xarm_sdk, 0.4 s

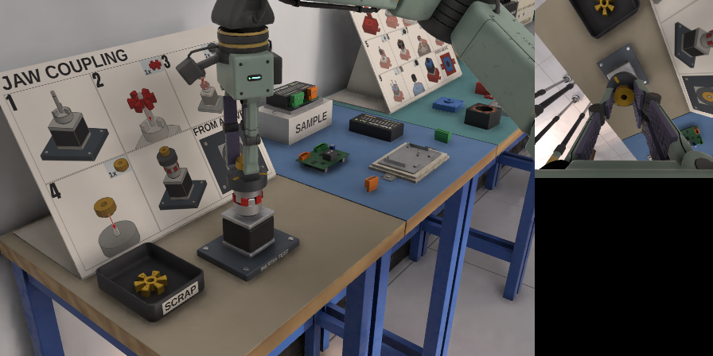R 565 280 1007, 0 0 -100, 98 -18 0, 28. Camera -57 602 1322, 78 -44 -45, -50 -87 -1
arm.set_servo_cartesian([564.9, 279.9, 1007.0, -179.9, -0.3, 79.8])
arm.set_gripper_position(198)

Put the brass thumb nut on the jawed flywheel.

arm.set_servo_cartesian([565.0, 280.0, 1005.9, -180.1, 0.3, 32.6])
arm.set_gripper_position(130)
